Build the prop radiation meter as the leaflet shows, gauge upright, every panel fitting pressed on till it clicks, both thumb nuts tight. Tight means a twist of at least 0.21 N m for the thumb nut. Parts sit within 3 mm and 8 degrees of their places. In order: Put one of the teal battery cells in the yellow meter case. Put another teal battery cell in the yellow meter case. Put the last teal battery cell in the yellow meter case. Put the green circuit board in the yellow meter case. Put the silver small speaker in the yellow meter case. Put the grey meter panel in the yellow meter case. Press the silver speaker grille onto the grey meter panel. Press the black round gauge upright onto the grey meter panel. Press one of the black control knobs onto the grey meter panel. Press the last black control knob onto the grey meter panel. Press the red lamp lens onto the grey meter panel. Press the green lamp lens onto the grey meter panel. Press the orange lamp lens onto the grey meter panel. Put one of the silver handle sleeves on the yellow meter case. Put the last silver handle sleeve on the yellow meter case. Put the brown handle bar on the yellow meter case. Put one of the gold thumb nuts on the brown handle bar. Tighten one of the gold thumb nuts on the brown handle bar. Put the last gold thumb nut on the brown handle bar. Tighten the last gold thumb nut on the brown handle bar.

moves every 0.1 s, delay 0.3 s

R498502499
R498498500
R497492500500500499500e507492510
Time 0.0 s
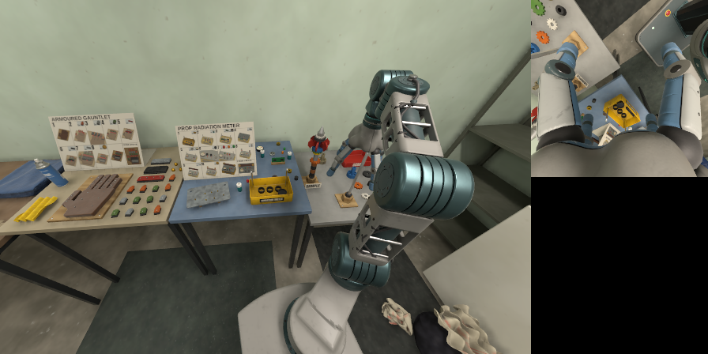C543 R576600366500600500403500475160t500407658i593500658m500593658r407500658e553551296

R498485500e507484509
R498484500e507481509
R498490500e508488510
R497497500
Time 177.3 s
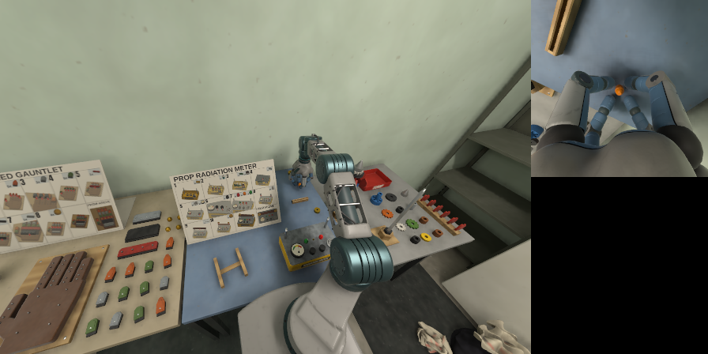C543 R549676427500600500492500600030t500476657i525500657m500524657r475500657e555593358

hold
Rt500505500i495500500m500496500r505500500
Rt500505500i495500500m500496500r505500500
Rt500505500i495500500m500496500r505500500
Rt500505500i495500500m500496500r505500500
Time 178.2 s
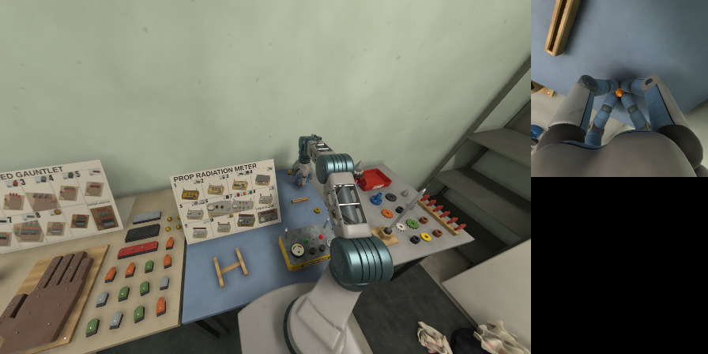C543 R549676427500600500492500600014t500485658i517500658m500518657r483500658e555593358

Rt500507496i489500494m500490494r511500494
hold
hold
R500498499499499500500
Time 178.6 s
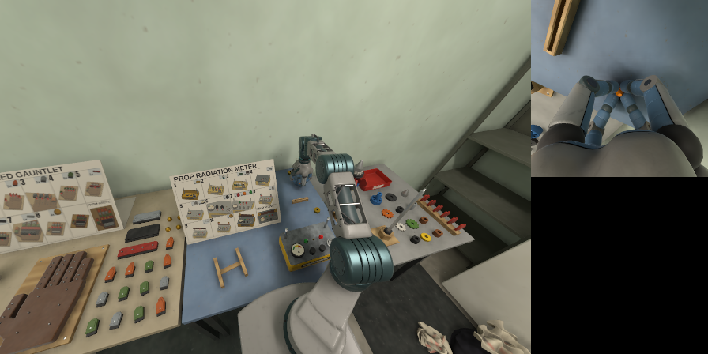C543 R549676427500600500492500600011t500486657i515500657m500516657r485500657e555593358

R500489497499498500500
R500482488500494500500e504485486
R500481475500491500500e507478476
R499482463500488500500e509473465
R497486455500486500500
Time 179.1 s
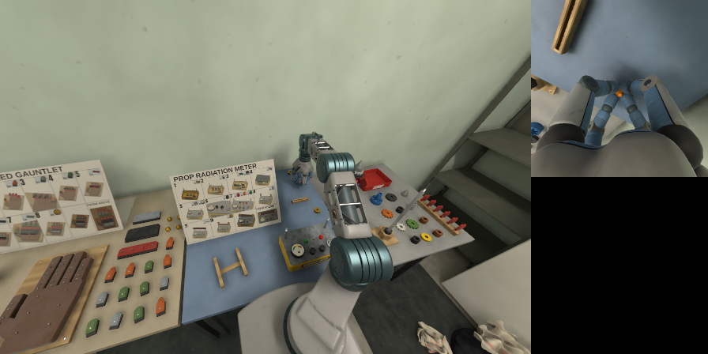C543 R549672426500600500489500599011t500486657i515500657m500516657r485500657e555591357

R497489451499484500500
R497490449499484500500
R497491448499484500500
R497491448499484500500
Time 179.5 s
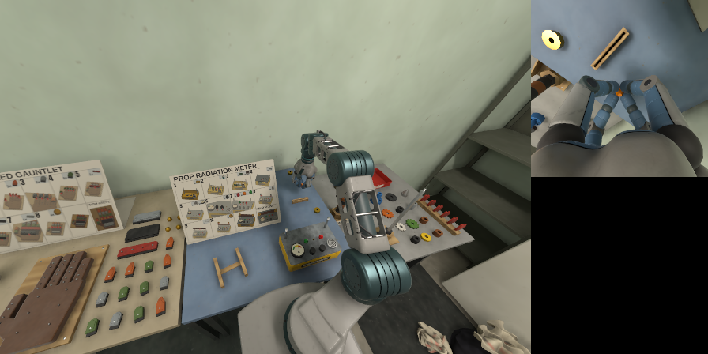C543 R548664410500600501471499596011t500486657i515500657m500516657r485500657e558580344

R497491449499483500500
R496492449499483500500
R496492447499483500500
R497491445498484500500
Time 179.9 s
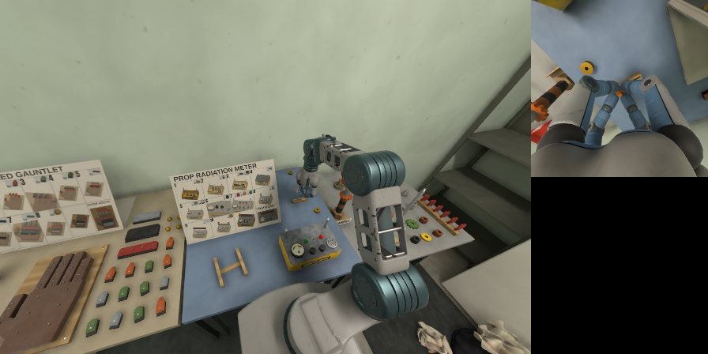C543 R547658389500600501450499586011t500486657i515500657m500516657r485500657e561568325

R498492445498484500500e507487452
R499493446499484500500e508488451
R500497446499486501500
R501503450499487501500
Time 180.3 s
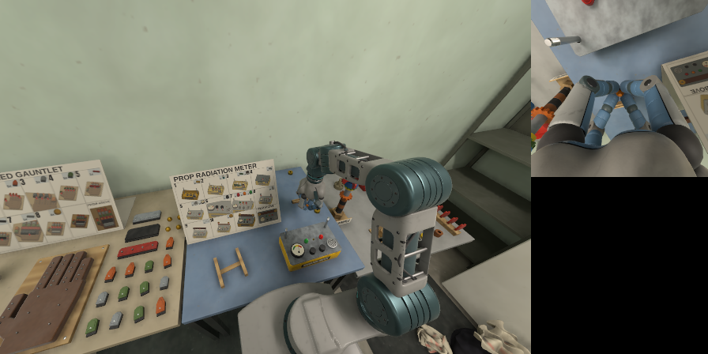C543 R545652366500600501430500572011t500486657i515500657m500516657r485500657e563559305

R503509457499489500500
R504512465499491500500
R503513475498494500500
R502513484499496500500
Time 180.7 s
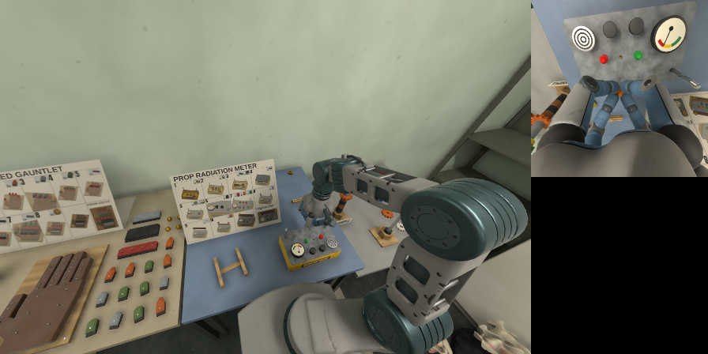C543 R546650345500600501417499556011t500486657i515500657m500516657r485500657e567554285

R501510492
R501507497499500500500
hold
hold
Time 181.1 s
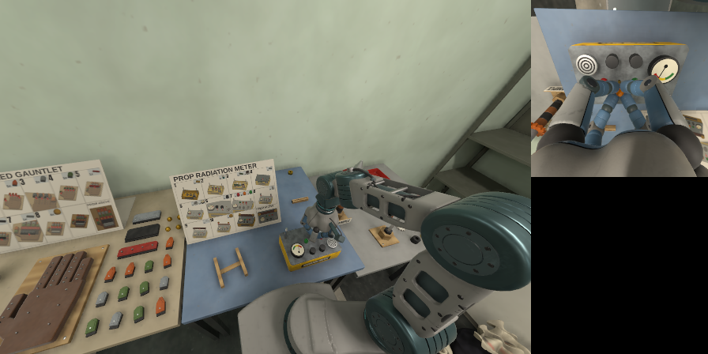C543 R547653335500600501413500549011t500487657i515500657m500516657r485500657e569552276

hold
hold
hold
R500509500
R500513500
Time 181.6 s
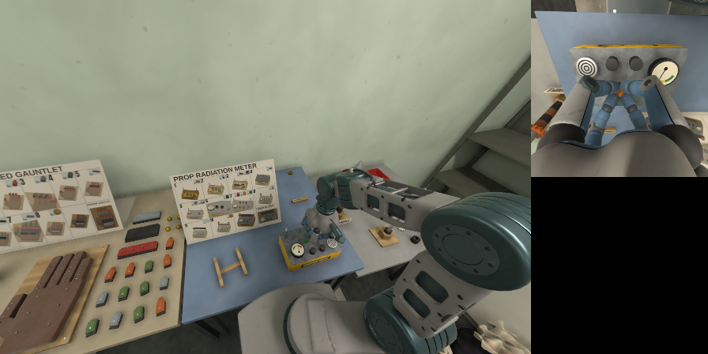C543 R547653335500600500413500549011t500487657i515500657m500516657r485500657e569552276

R501514500
R501513500
R500513500
R500512500
R500512500
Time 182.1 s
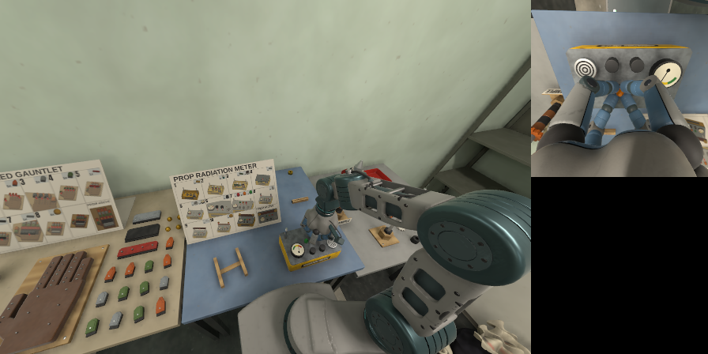C543 R547656335500600500413500549010t500487657i515500657m500516657r485500657e568553278

R500511500
hold
hold
R500504500
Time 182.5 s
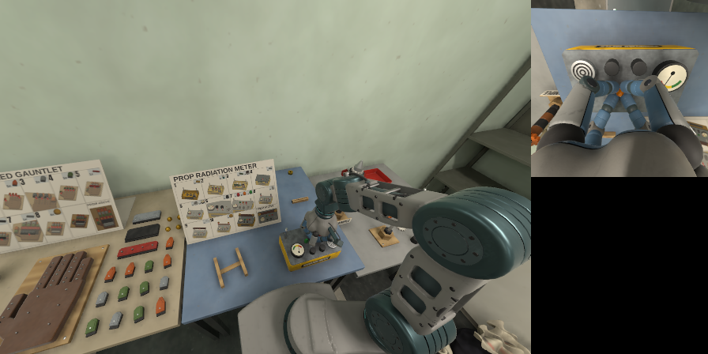C543 R547659335500600500413500549010t500487657i515500657m500516657r485500657e568553280

R500501500
hold
hold
R500504500t500505498m499490495
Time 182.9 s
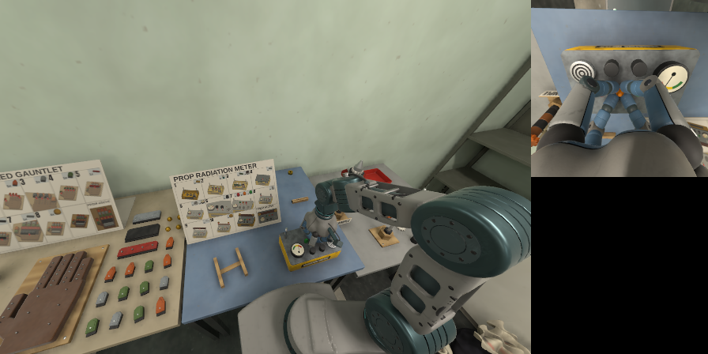C543 R547659335500600500413500549010t500487657i515500657m500516657r485500657e568553280

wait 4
R500506500
R500508500
hold
hold
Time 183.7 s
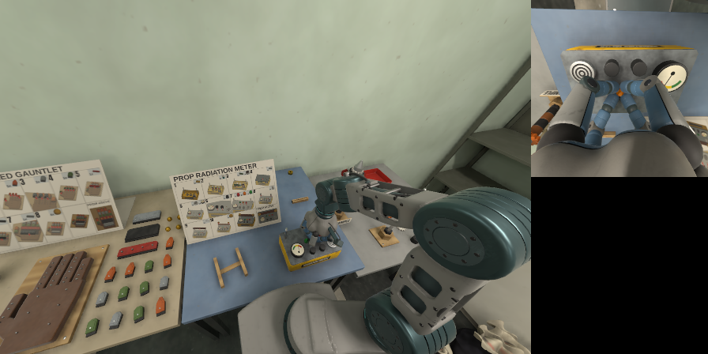C543 R547658335500600500413500549010t500487657i515500657m500516657r485500657e568553279

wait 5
Rt500502499i495500498m500495498r505500498
R499504501t500501500i501500500m500501500r501500500
Rt500498500i502500500m500502500r498500500
R500502500t500496500i504500500m500504500r496500500
R500494500t500495500i504500500m500504500r495500500
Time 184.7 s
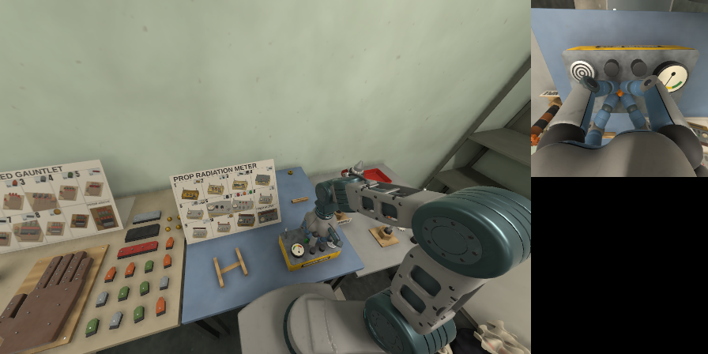C543 R547659335500600500413500549011t500486657i515500657m500516657r485500657e568553280

R500486502t500495500m500502500
R499478510i503500500m500501500
R498474519t500498500m500501500
R497474532r499500500
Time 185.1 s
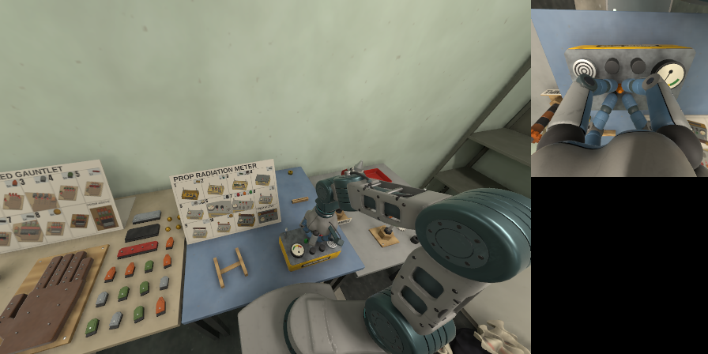C543 R547656335500600500413500549020t500481657i519500657m500520657r481500657e568553278

R496477543
R494481550
R492485552
R491488553e488511544
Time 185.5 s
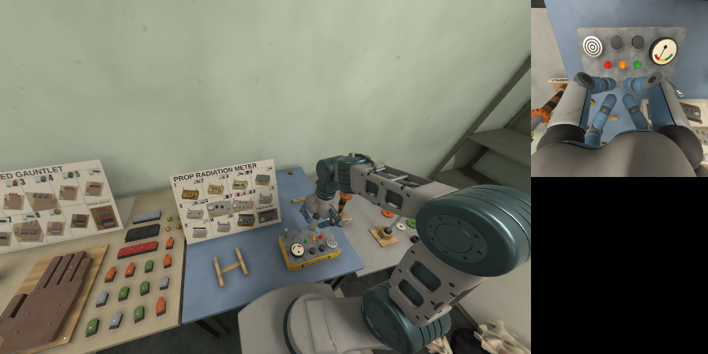C543 R546643345500600500413500549023t500479657i521500657m500521657r479500657e569552280

R489490555e487515546
R488493555
R485495556502499500500
R483497555
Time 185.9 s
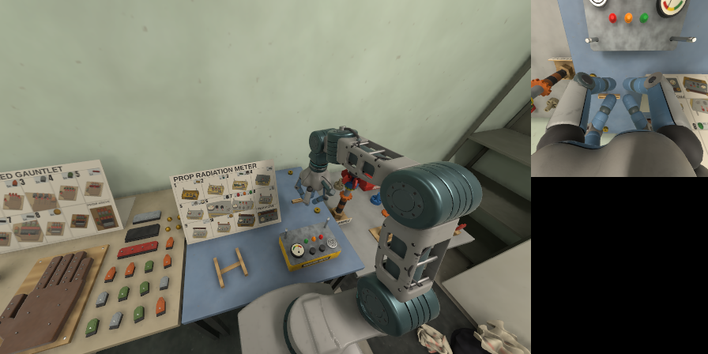C543 R543634366500600499413500549023t500479657i521500657m500521657r479500657e565555297

R481498554
R478500554
R475502553502500500500
R472503551
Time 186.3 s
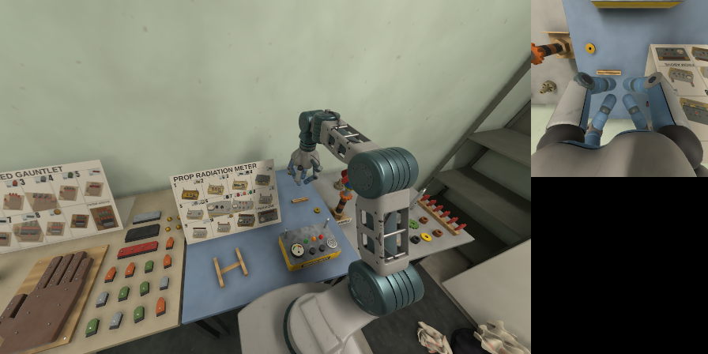C543 R537630389500600500413500549023t500479657i521500657m500521657r479500657e559562318

R470505550
R467509547502500500500
R463513543
R458516535502500501500
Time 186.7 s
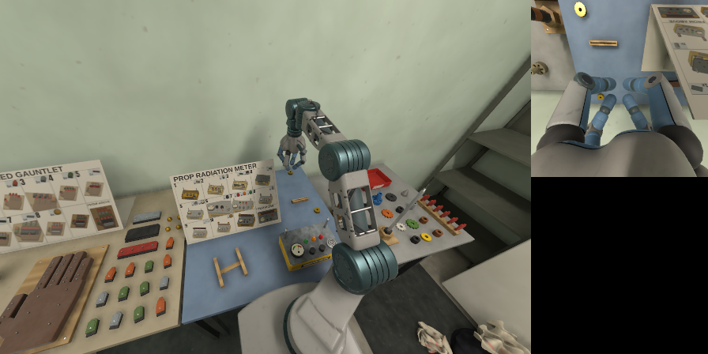C543 R527628411500600501413499549023t500479657i521500657m500521657r479500657e549570339

R454520530
R453526524502500500500
R453532519e456498509
R454536512502500500500e460497503
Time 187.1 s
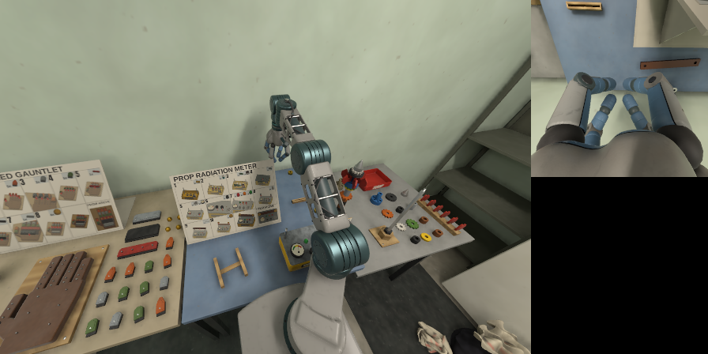C543 R511631428499600502413498549023t500479657i521500657m500521657r479500657e533581357

R456538505
R465538502
R473533502
R479528500
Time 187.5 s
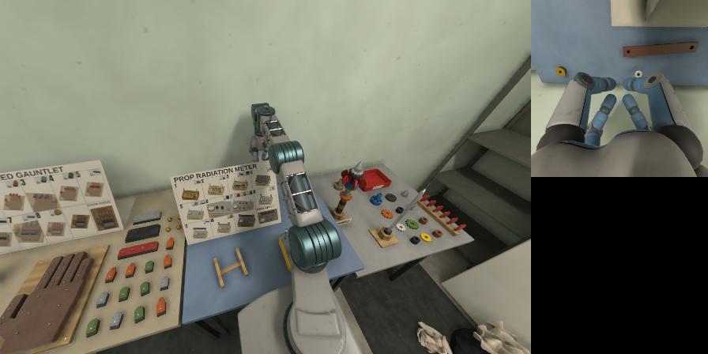C543 R492642434499600504413497549023t500479657i521500657m500521657r479500657e516585364

R484522500501500500500
R492514500
hold
hold
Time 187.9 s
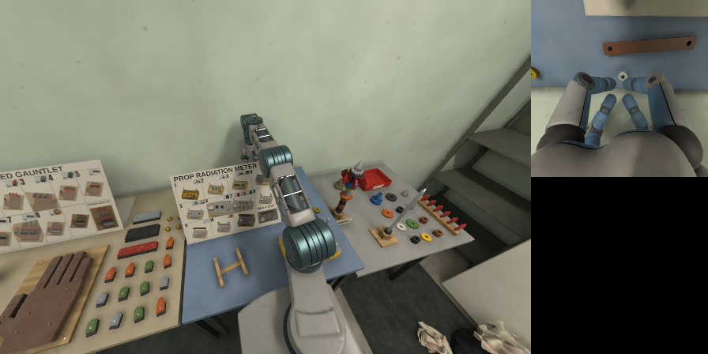C543 R481653435499600504413497549023t500479657i521500657m500521657r479500657e508591365

hold
hold
Re498495498
hold
Re497493497
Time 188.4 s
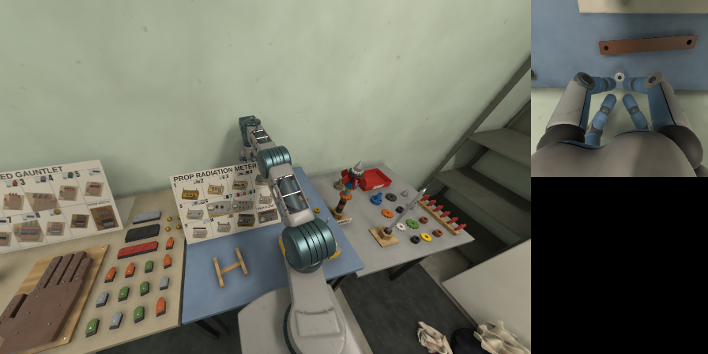C543 R480655435499600505413497549023t500479657i521500657m500521657r479500657e506591364

Re496496498
hold
hold
hold
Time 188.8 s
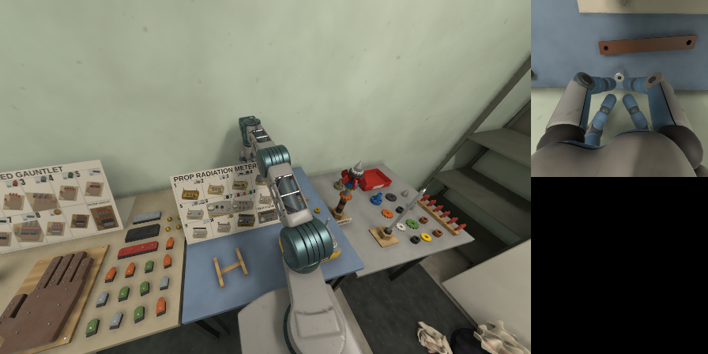C543 R480655435499600505413497549023t500479657i521500657m500521657r479500657e506590364

R500511499t500497500i503500500m500503500r497500500
R499519499t500494500i506500500m500507500r494500500
R499526499t500494500i506500500r494500500
R500531499
